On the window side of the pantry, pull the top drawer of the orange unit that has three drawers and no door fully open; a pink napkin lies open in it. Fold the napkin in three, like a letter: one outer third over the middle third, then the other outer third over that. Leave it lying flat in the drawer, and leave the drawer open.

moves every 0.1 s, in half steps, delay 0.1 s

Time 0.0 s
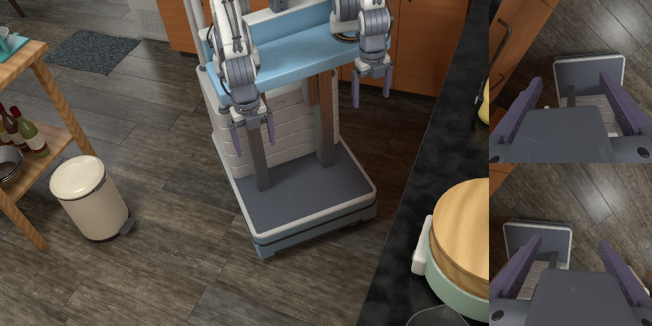C547 R470728474500600500405500469080e462615528 L550736515500600500405500469080e548615560

hold
R512506495500504494500
R530518489499510486490
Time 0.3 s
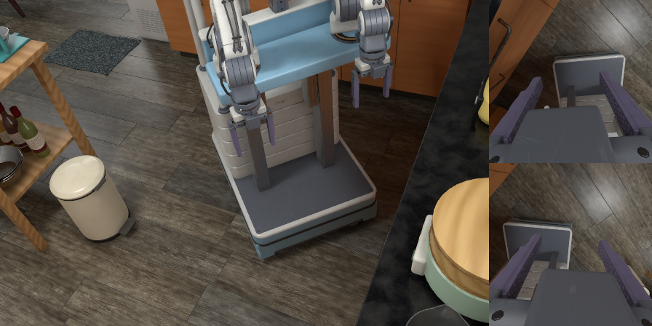C547 R470728474500600500405500469080e462615528 L550736515500600500405500469080e548615560

R551532478499516476500
R569544471499522468500
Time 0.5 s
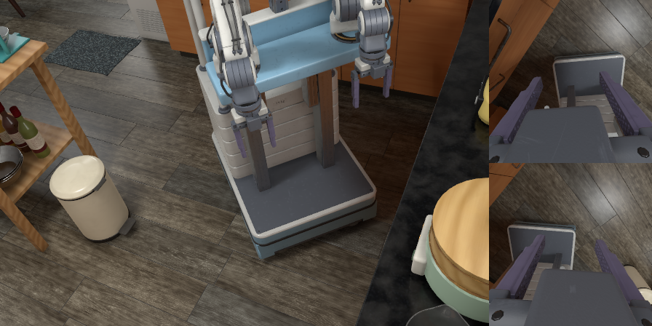C547 R472730473504600500404504471070e462616527 L550736515500600500405500469080e548615560

R578550464496526462500
R582552462496528460488
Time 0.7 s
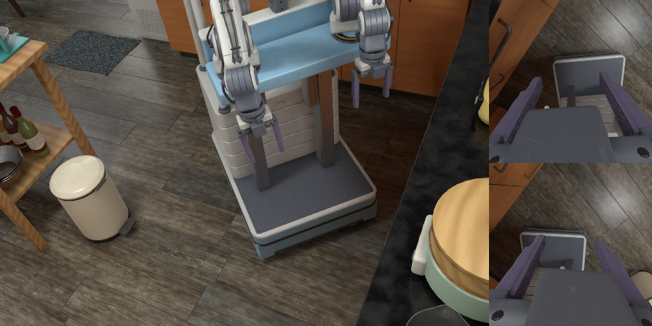C547 R478733470513599499403512477070e463617523 L550736515500600500405500469080e548615560

R584552462496528460500
R584550460496530460500
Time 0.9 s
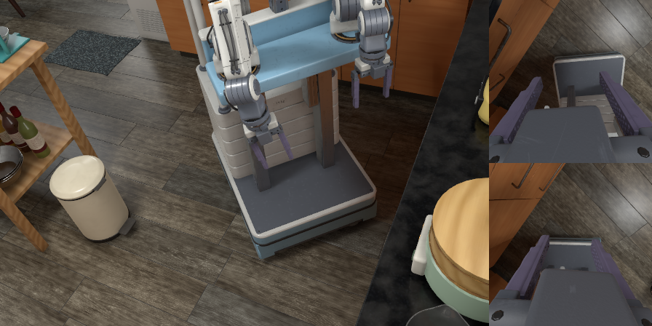C547 R485738467524597497404523485058e463619517 L550736515500600500405500469080e548615560

R584550460496530458500
R584550460496530458488
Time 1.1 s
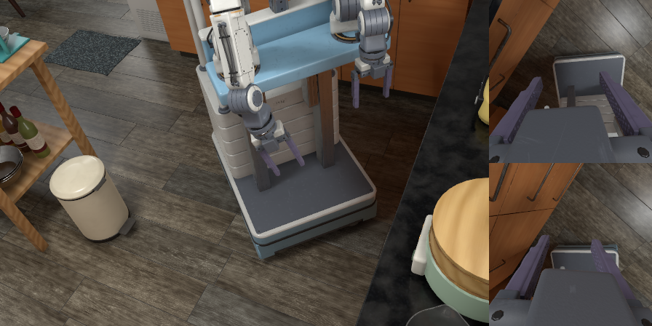C547 R492742464534594494406533493058e464622512 L550736515500600500405500469080e548615560

R582550460496528458500
R582548458496528460500
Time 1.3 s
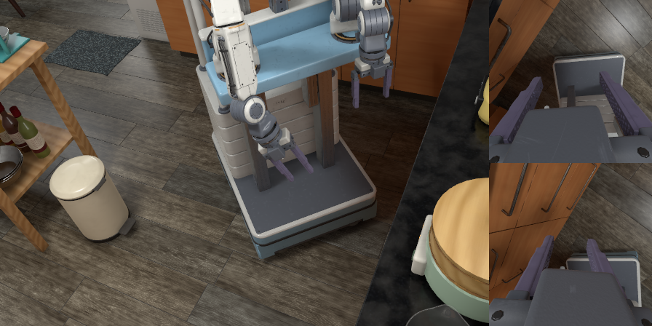C547 R499746461544589490410544500046e465625506 L550736515500600500405500469080e548615560

R582548458496528460500
R584548456494530458488
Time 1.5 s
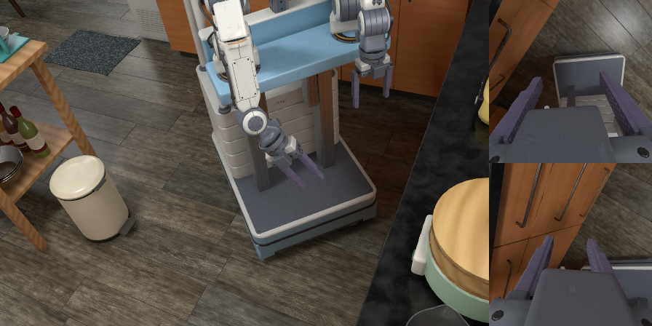C547 R506750458553584486416554506046e467630500 L550736515500600500405500469080e548615560

R582548456494530458500
R580546456494530458500
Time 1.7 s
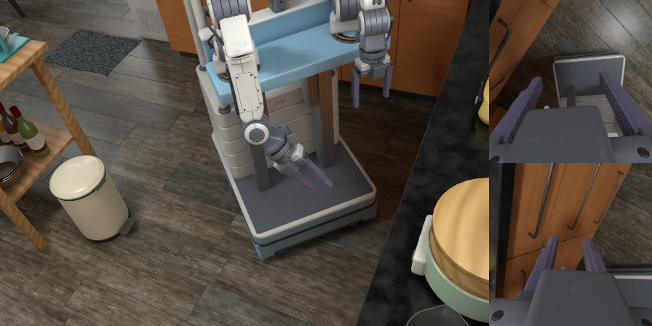C547 R512754455560577480423563512034e469635494 L550736515500600500405500469080e548615560

R580546456496530458500
R578544456496530458492
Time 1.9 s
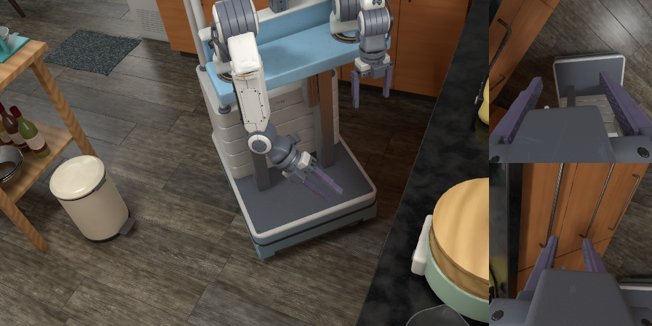C547 R519758451567570474432572518034e471641488 L550736515500600500405500469080e548615560

R582550456496526464500
R588556454495518474500
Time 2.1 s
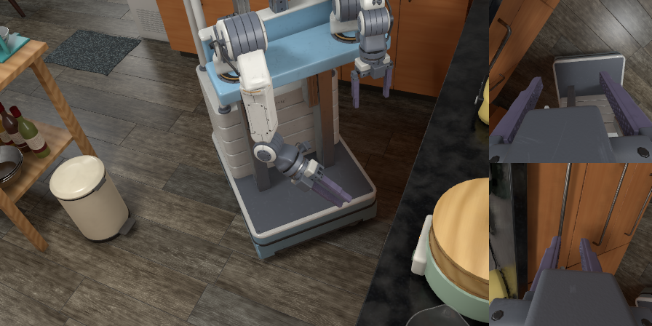C547 R525762447572562468443579522026e475649483 L550736515500600500405500469080e548615560

R594562454
R592562456498504494500
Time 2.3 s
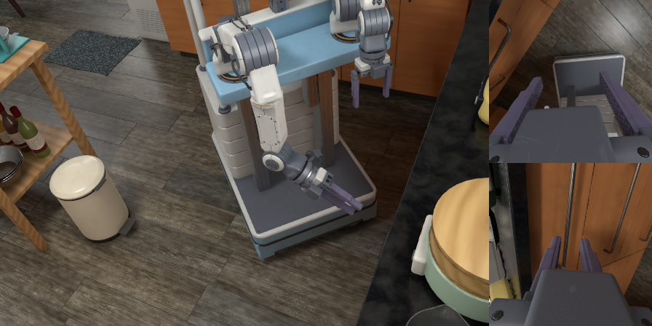C547 R532767444574556464449583524026e480657479 L550736515500600500405500469080e548615560

R573548467
R543528482500502498500
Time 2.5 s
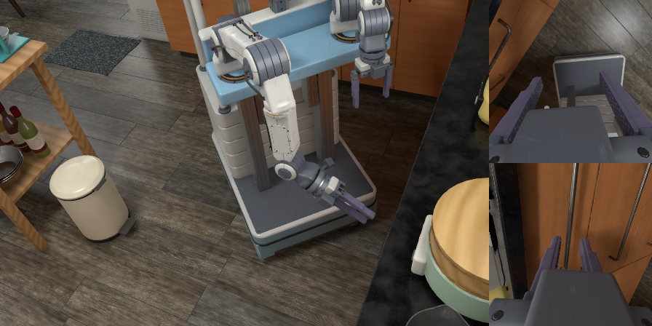C547 R540772440575555463451584524026e485664478 L550736515500600500405500469080e548615560

hold
hold
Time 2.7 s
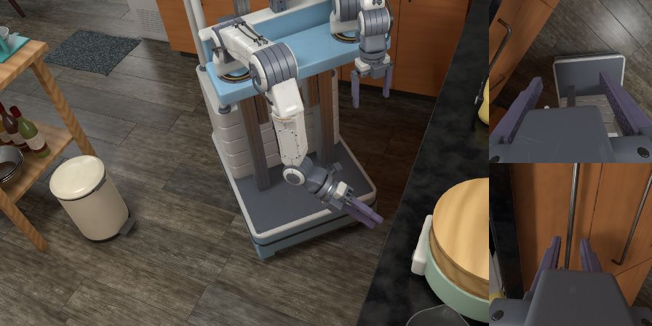C547 R543774438575555462451584525026e489668478 L550736515500600500405500469080e548615560

hold
hold
R516512489
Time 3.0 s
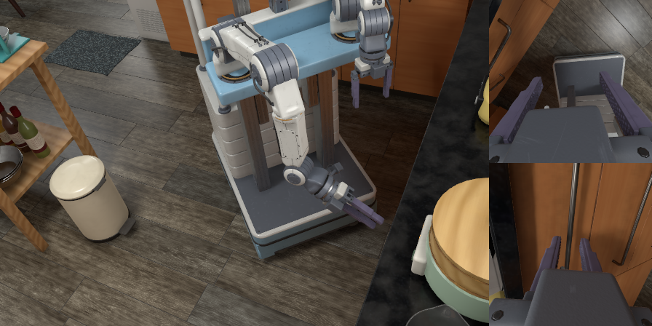C547 R543774438575554462451584525026e489668478 L550736515500600500405500469080e548615560

R531524481
R545534474
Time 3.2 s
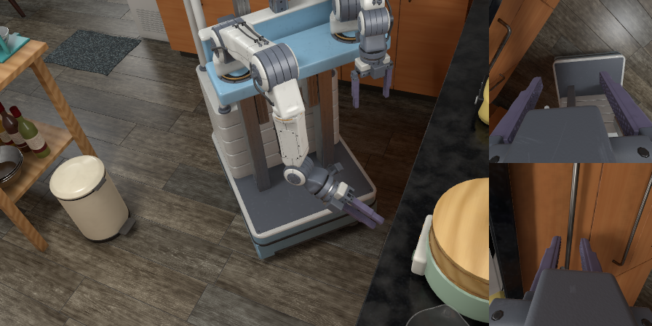C547 R544775438575554462452584525026e489669478 L550736515500600500405500469080e548615560

R549536472
R543532474
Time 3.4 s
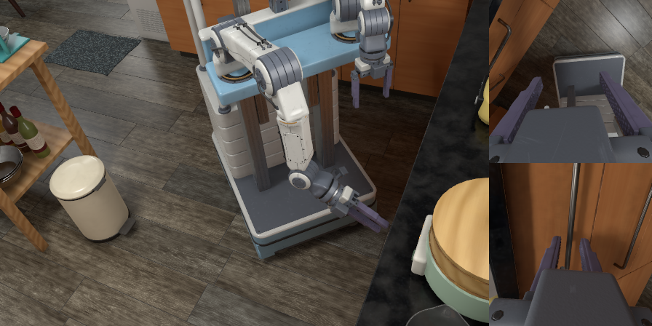C547 R547777436575554462452584525026e492672477 L550736515500600500405500469080e548615560

R535528478
R521518487
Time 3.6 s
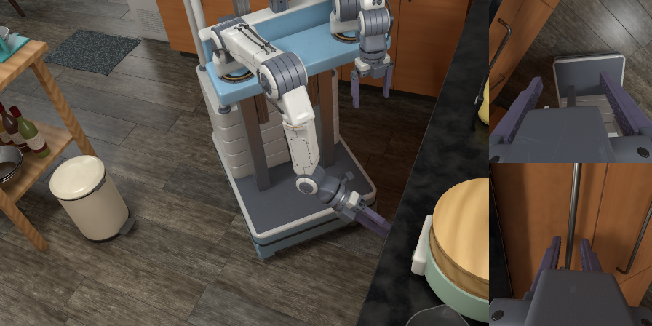C547 R551780433575554462452584525026e494676477 L550736515500600500405500469080e548615560

hold
hold
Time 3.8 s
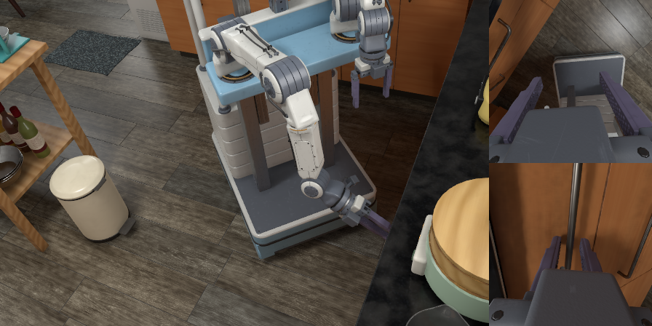C547 R553782432575554462451584525026e495678477 L550736515500600500405500469080e548615560

hold
R500500500500500500474
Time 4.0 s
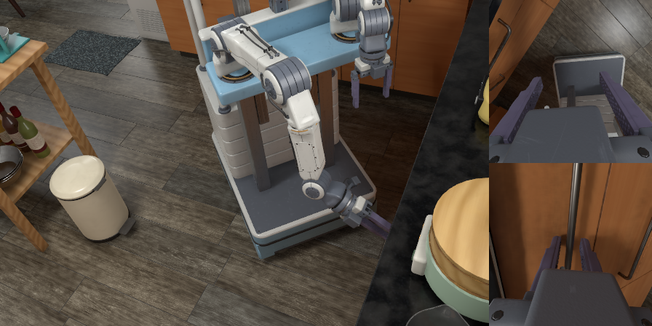C547 R554783432575554462452584525026e495679477 L550736515500600500405500469080e548615560

hold
hold
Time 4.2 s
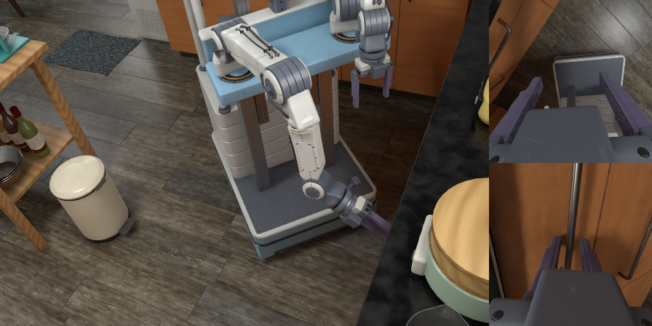C547 R554783432575554462452584525014e495679477 L550736515500600500405500469080e548615560

hold
R496502502
R486502509
R471502515
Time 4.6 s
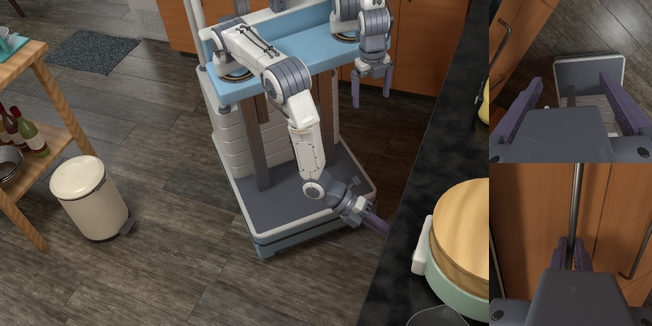C547 R554782432575554462452584524010e495678477 L550736515500600500405500469080e548615560

R445502529
R424502540
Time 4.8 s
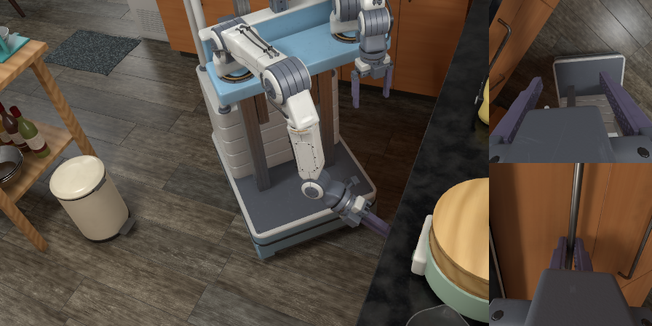C547 R553782432575554462452584524010e495678477 L550736515500600500405500469080e548615560

R402502549
R387502557
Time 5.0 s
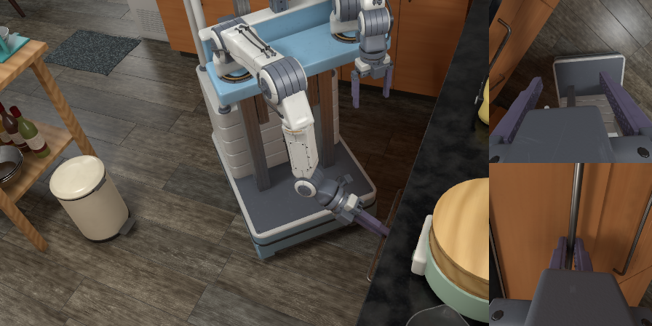C547 R547782435575554462452584524010e492677476 L550736515500600500405500469080e548615560

R379502562
R375502564 L498500498500502500500
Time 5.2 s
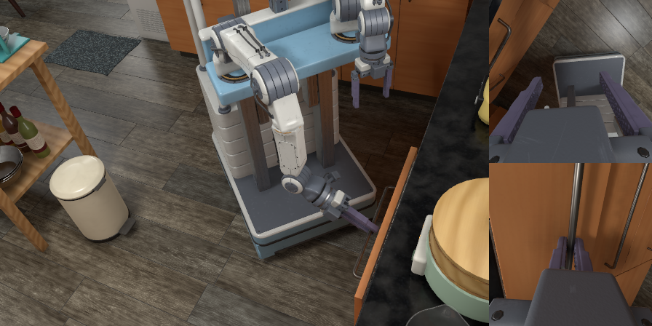C547 R539782439575554462452584524010e487676474 L550736515500600500405500469080e548615560

R375502562 L491500486500510500500
R373502562 L481502473500520500485
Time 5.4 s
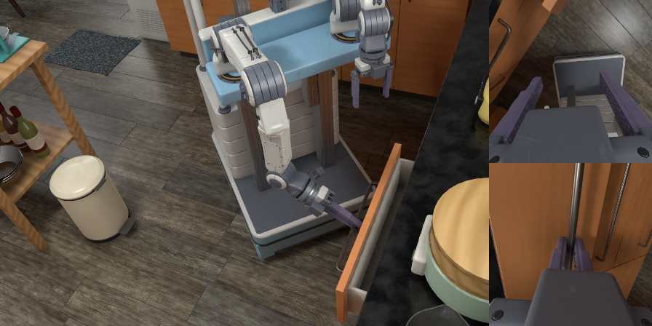C547 R529782444575554462452584524010e480675472 L550736515500600500405500469080e548615560

R373502562 L470504457500530500500
R373502562 L464506448500538500488
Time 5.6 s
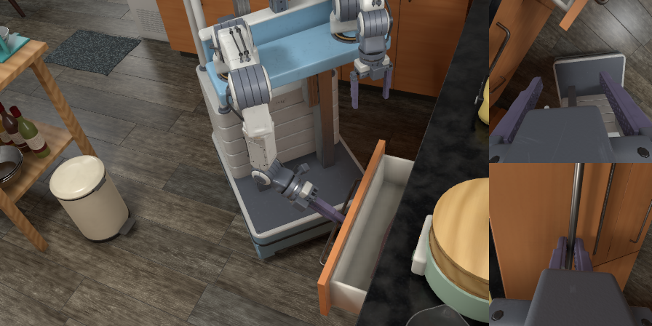C547 R519782449575554462452584524010e472675471 L549736513500600500404500473068e548615559

R373502562 L459506440500542500500
R373502562 L459506438500544500491
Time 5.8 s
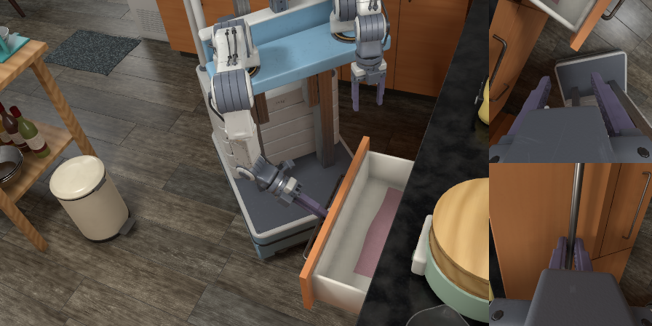C547 R509782455575554462452584524010e461675469 L546736509500600500401500483056e547616555

R373502562 L457506438500546500500
R377502560 L457506438498546500491
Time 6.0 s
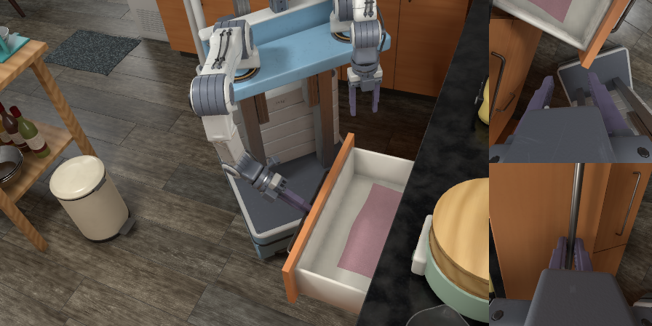C547 R499782460575554462452584524010e449676470 L543737504500600500400500495047e545617551

R388502555 L457506438498546500500
R402502547 L457506438498544500488
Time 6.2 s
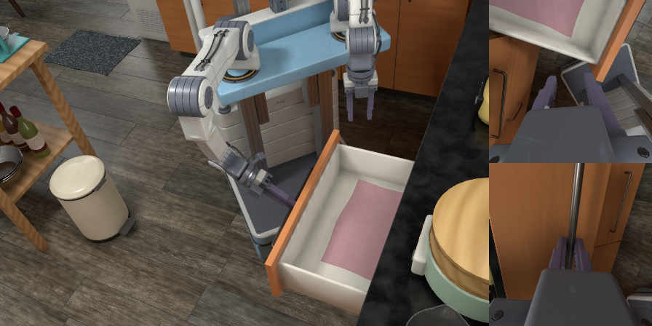C547 R489782465576554463452584524010e436677473 L539737499500600500400500509038e544619547

R422502538 L459506438500544500500
R439502529 L461506440500542500500
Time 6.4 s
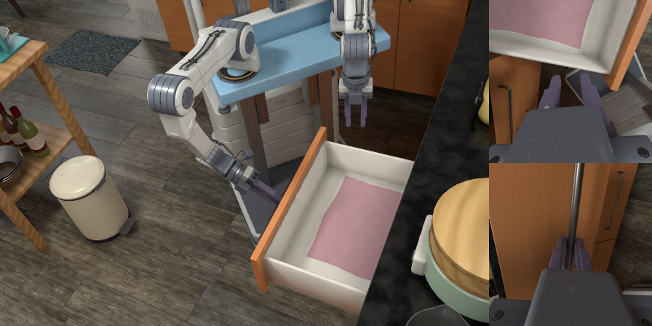C547 R481782469576554463452584524010e425677477 L536738494500600500402500521026e542620543

R451502522 L466504450500538500500
R461502518 L474504461500528502500
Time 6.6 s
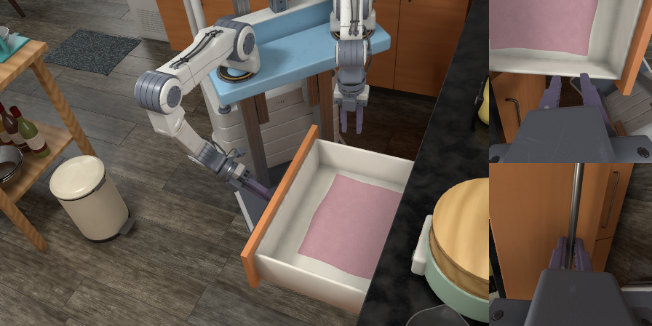C547 R475782472576554463452584524010e418677480 L533738489500600500406500533026e541622539

R470502511 L483502477500518502500
hold
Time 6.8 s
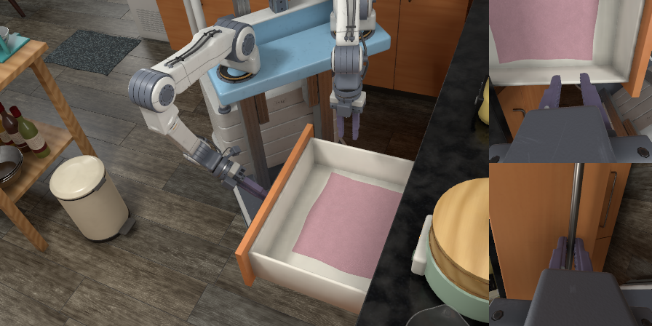C547 R472782473576554463452584524010e414677483 L530739485500600500409500542026e539624537

hold
R488504505
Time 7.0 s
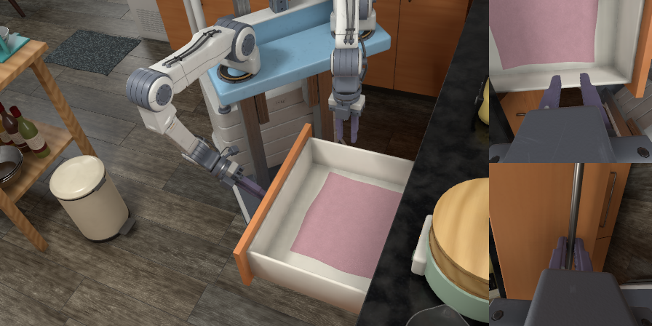C547 R471782474576553462452585524010e413677483 L529739484500600501411500545026e539625536

hold
L500498500
hold
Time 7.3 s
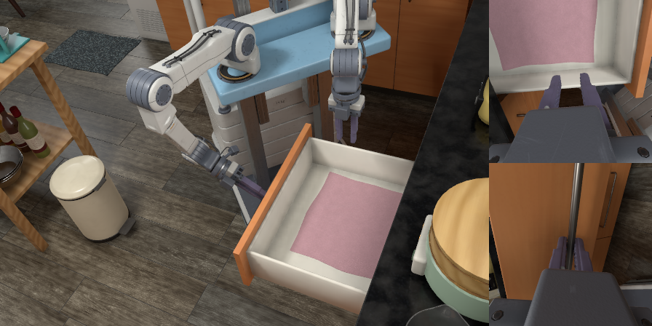C547 R471782474576553462453585524010e413677483 L529739484500600500411500545026e539625536

hold
L500498500
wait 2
R492504502502502504516 L496514504502500498500
R494500500 L490530510
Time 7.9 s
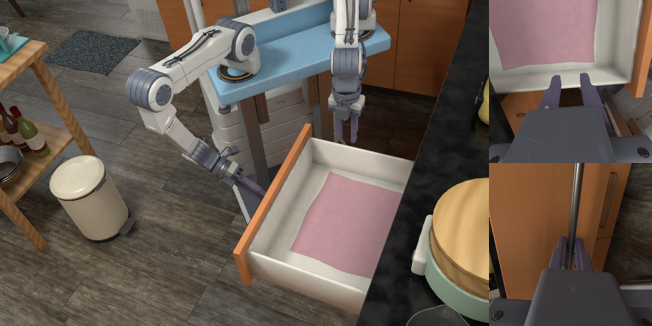C547 R471782474576553462453585524010e413677483 L529739484500600500411500545026e539625536

R476480509502500504500 L485554517506500496500
R465452516504498506500 L481568521508502496500
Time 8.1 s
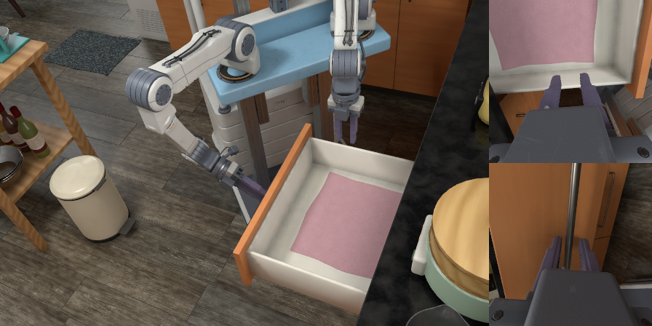C547 R471783474575554462452584525026e413677484 L528741484500600501411500545026e538625535

R467428514513494513500 L479578523510502496500
R486416503521490523500 L477580525510502496500
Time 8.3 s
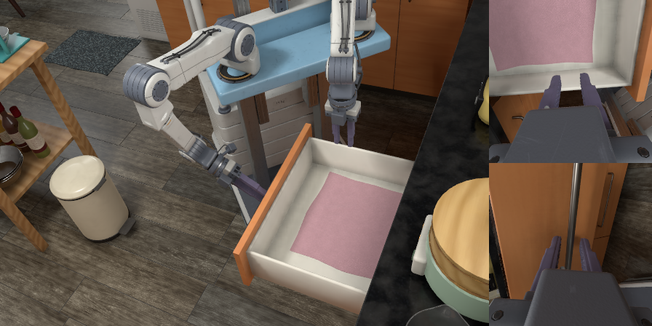C547 R468780475575555463451583525026e411673486 L527746485502600503411500545026e537628532

R508410492529486531500 L479582525510500496500
R515412485532486533500 L477582525508500496500
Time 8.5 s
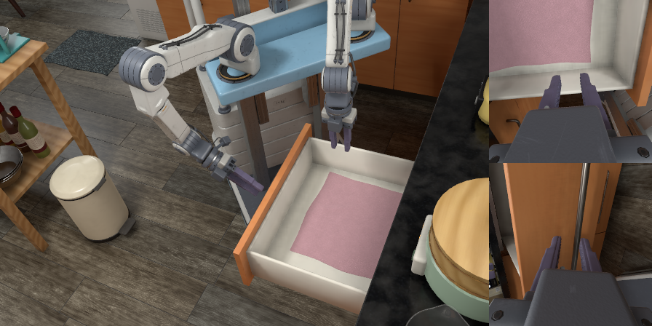C547 R466773476572561467446580528026e414662489 L525752487503600506411500546026e534631528

R521418479534486534500 L477584525508502496500
R527430469532488535500 L477584523510502496500
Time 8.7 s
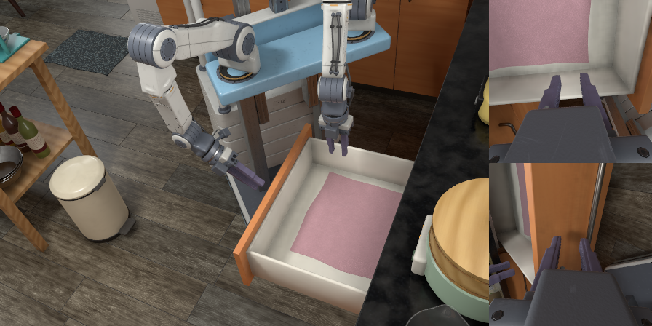C547 R467766475568570476438571532026e425648491 L524759490504600509411500546026e532635524

R541448444526494539500 L477584521508502496500
R552464420518500543500 L479584519508500496500
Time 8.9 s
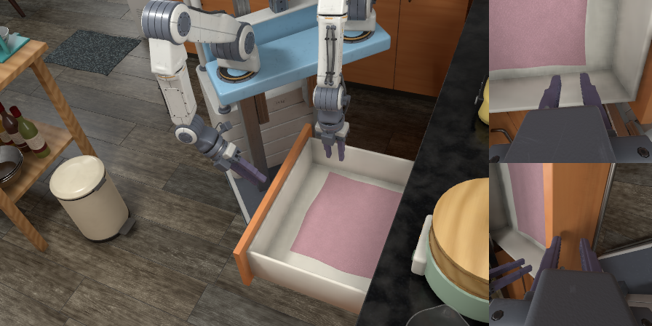C547 R469760473561578486430562536026e436638495 L522766492506599511411500547026e529639520

R566482401512504545500 L479580517
R571496391508506544500 L481576515504500498500
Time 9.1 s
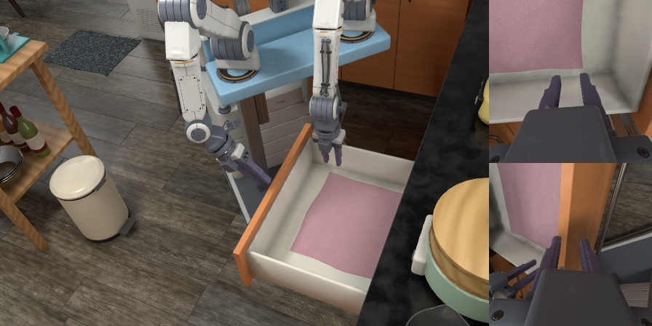C547 R473756467552585492423550538026e446633497 L520773493507599513412500547026e526645516

R573510389508508544500 L484564511
R567526395508508544500 L488550509
